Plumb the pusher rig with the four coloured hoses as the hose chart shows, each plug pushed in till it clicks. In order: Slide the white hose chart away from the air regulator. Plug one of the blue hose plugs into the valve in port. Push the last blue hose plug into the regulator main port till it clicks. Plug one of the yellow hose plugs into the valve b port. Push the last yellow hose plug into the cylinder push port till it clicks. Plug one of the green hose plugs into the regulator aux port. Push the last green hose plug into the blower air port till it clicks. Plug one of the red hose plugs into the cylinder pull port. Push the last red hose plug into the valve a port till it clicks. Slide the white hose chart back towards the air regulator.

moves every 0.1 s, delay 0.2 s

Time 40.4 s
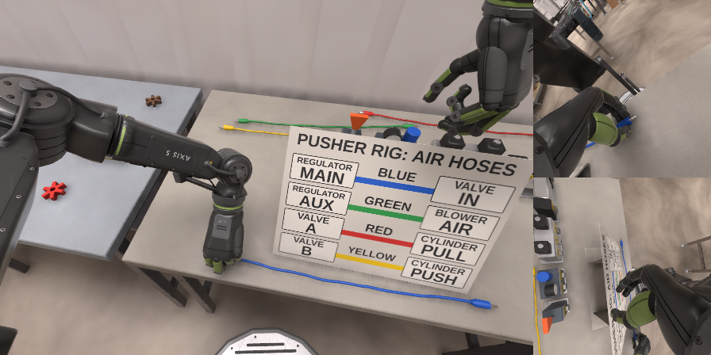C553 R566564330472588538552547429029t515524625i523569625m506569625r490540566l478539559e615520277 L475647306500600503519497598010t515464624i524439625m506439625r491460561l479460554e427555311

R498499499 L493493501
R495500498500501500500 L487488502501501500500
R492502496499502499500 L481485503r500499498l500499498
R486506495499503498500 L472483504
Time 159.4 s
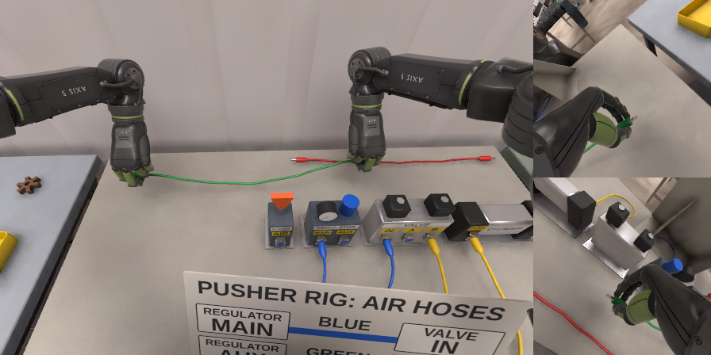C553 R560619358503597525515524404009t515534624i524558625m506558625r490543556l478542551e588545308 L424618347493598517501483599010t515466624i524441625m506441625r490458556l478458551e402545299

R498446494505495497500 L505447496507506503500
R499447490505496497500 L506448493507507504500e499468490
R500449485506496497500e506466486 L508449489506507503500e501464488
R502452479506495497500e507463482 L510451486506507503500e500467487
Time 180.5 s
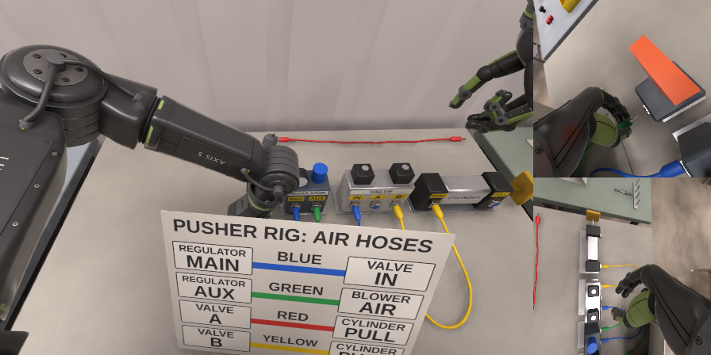C553 R581569335461588526573547451025t515527624i524567626m506567626r490540566l479539560e620524271 L495637319531595499595469502010t515466624i523442625m507441625r490457556l478458551e441548313

L498500507
L499499503
hold
hold
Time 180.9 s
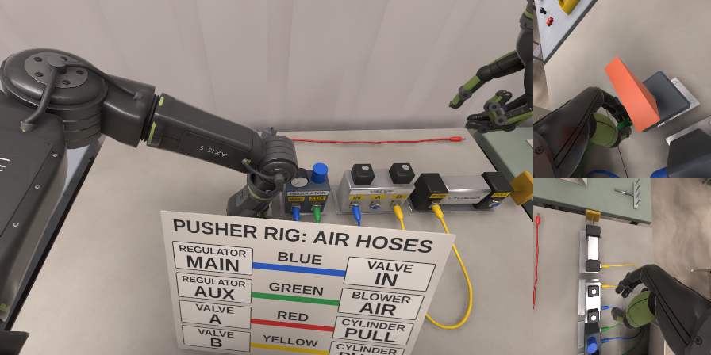C553 R581569335461588526573547451025t515527624i524567626m506567626r490540566l479539560e620524271 L495637323531595497595469504010t515466624i523442625m507441625r490457556l478458551e440548313

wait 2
L499499501i499512496
L499499502
L500499503
L500499503
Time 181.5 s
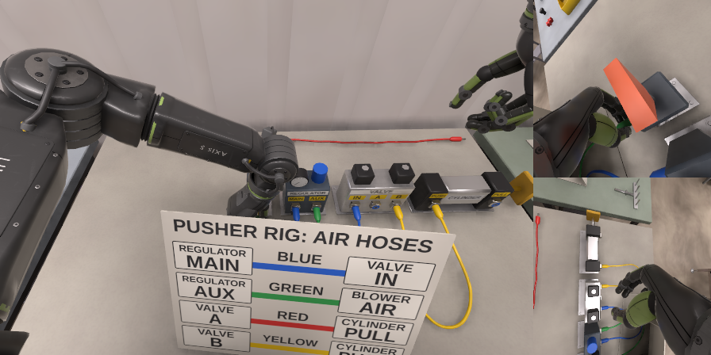C553 R581569335461588526573547451025t515527624i524567626m506567626r490540566l479539560e620524271 L495637323531595498595469504010t515466624i524442625m507441625r490457556l478458551e440548313

L499499503
L499499504
hold
hold
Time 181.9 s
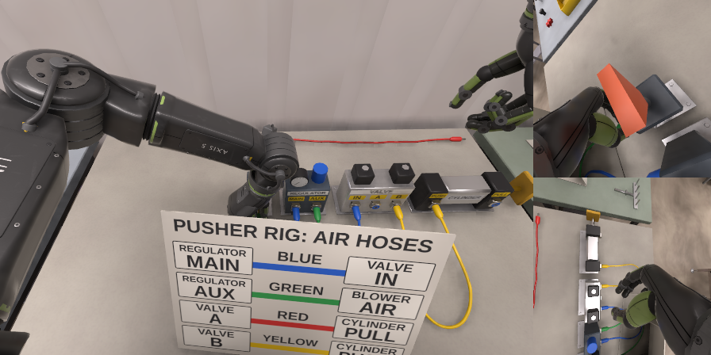C553 R581569335461588526573547451025t515527624i524567626m506567626r490540566l479539560e620524271 L495637325531595497595469504010t515466624i525442625m507441625r490457556l478458551e441549313

L500499504t505473489i497511496m499514493
L501498505
L500498506
L500498507i498512495
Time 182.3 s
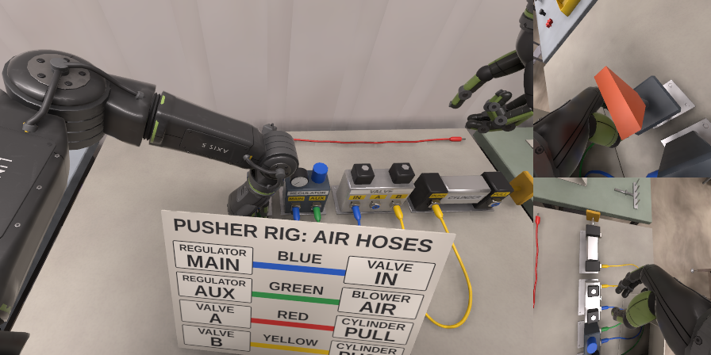C553 R581569335461588526573547451025t515527624i524567626m506567626r490540566l479539560e620524272 L495637326531595497595470504010t514466624i524441625m507441625r490457556l478458551e441549313

L500498505
L500498505
hold
hold
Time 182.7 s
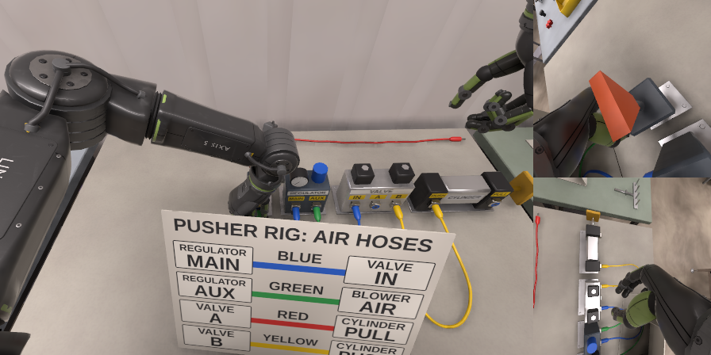C553 R581569335461588526573547451025t515527624i524567626m506567626r490540566l479539560e620524272 L495637327530595497595470504010t515466624i524441625m507441625r490457556l478458551e441549313

L499499502t503480493i499510497m498511495
L499499499t501493498i500503499m499504498
L499499499t500501500i500499500m500499500
L499499498t500503500i499497500m501497500
L499499495500500500500t500505500i500495500m501495500
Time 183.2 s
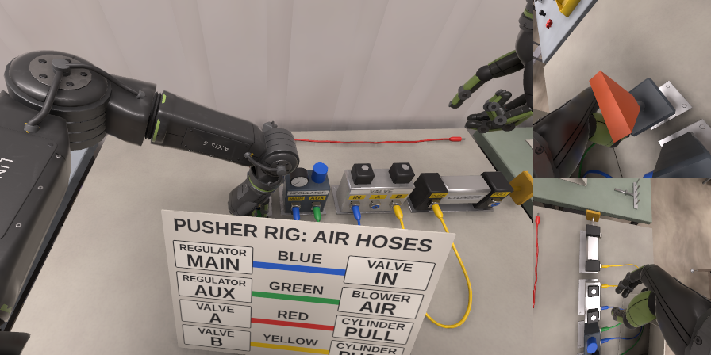C553 R581569335461588526573547451025t515527624i524567626m506567626r490540566l479539560e620524272 L495637327531595497595469504011t515466624i524440626m506440625r490457556l478458551e441549313

L499499491i500496500
L499500488i500498500m500498500r500500501
L499500489r500501502l500501501
L499500493m499500500r500502506l501502505
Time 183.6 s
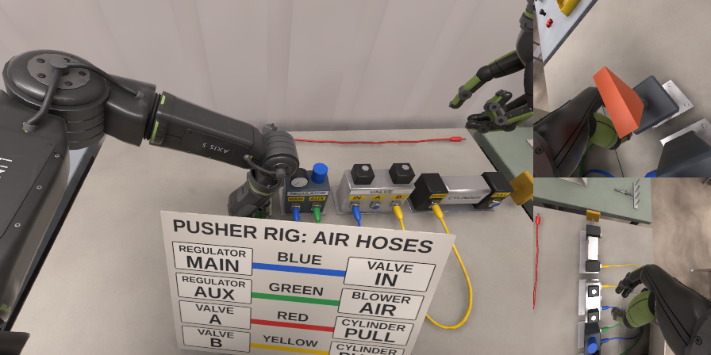C553 R581569335461588526573547451025t515527624i524567626m506567626r490540566l479539560e620524271 L495637324531595497595470504021t515471624i524436625m507435625r490457556l478458551e441549313

Lr500501504l500502504
Lr501503504l501501506
Lt500495500i500505500m500505500r500501506l501501505
hold
